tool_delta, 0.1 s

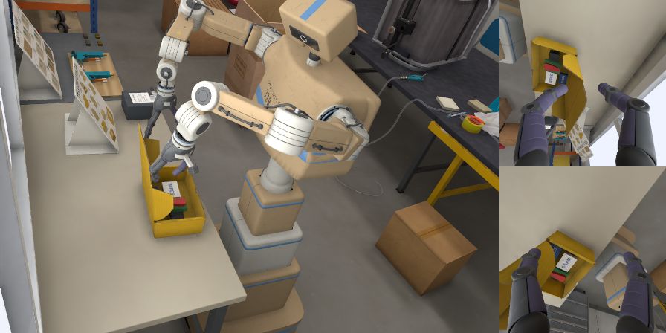R -112 956 1300, 4 99 -10, 66 4 75, 126, tips 0 -75 146, 0 74 147. L -58 824 920, -21 96 16, -76 -6 -65, 48, tips 0 32 146, 0 -32 146. Base. Camera 1942, 13 62 77, 98 -21 0

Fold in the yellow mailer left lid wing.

R484525509498501483500t500500500i500500500 L526488514499502490501t500500500i500500500 B500500500
